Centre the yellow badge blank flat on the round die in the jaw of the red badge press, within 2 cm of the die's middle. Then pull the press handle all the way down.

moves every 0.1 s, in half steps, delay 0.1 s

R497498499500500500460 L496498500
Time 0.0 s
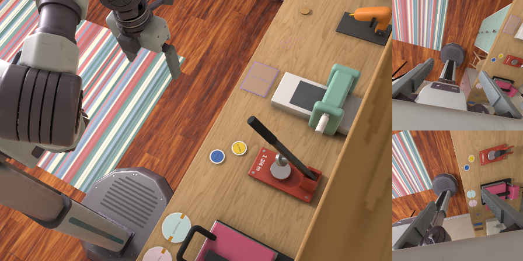C564 R454661366500600500587500451104e433596308 L392651430500600500587500451104e324585404

R503506501500500500460
R511520504501498502460e508504503
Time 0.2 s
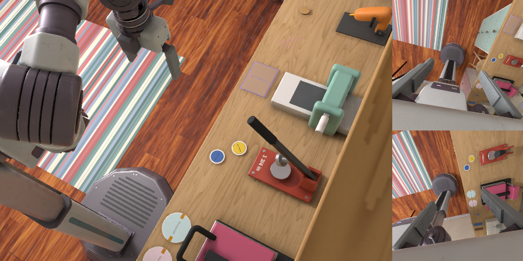C564 R454661366500600500587500451102e433596308 L392651430500600500587500451104e324585404

R521544507502496504461e527514500
R534566510503496505500
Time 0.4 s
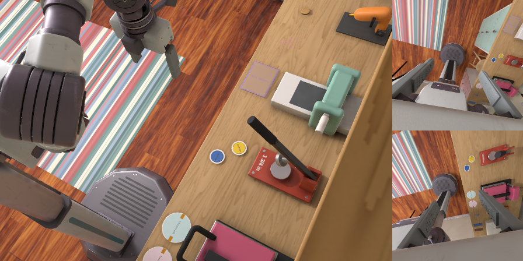C564 R455663367499600500588501452086e434597308 L392651430500600500587500451104e324585404

R542586513504496505500
R547600515506496504500 L499500498
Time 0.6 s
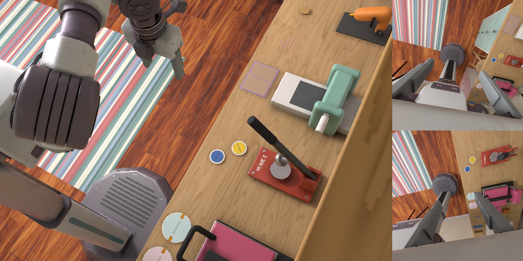C564 R459670368497600501588503453068e438599308 L392651430500600500587500451104e324585404

R545610514509498505500
R540616514511498504500
